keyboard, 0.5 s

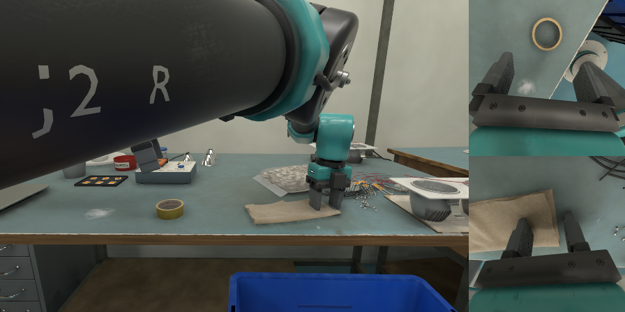R 236 264 584, -4 100 -1, 97 4 22, 47. L -188 140 539, 25 97 6, 22 0 -98, 90. Camera 277, 0 23 97, 100 -1 0

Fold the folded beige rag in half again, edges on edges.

R> a1 x9
